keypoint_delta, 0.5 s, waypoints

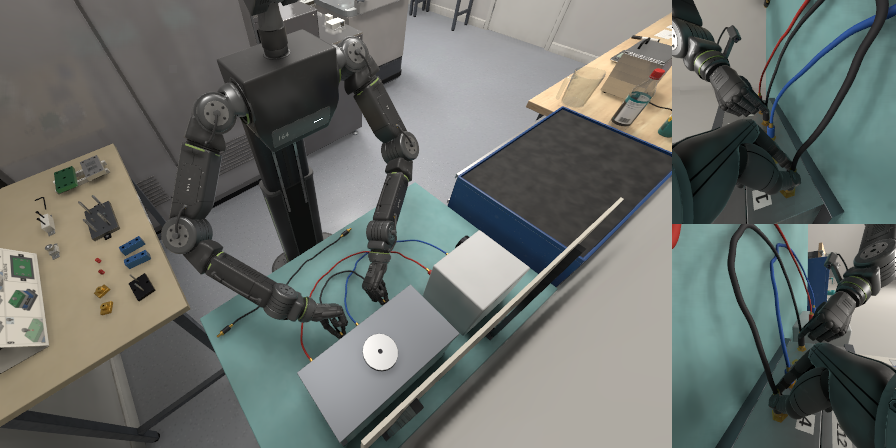R -38 856 287, 42 71 -57, 81 0 59, 0, tips 13 29 105, 14 45 106, 6 37 54, -8 36 48, -18 35 44. L 82 857 376, 44 70 -56, 78 0 62, 1, tips 14 -27 106, 15 -43 105, 6 -38 55, -8 -35 49, -18 -34 44. Base. Camera 921, -5 79 61, 100 6 0

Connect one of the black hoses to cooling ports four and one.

R504500493501501501501501501t501515495i502485494m500500500r500499500l500500500 L505498494498499497505499503t500481494i502514494m500500499r499499498l500499499 B500500500
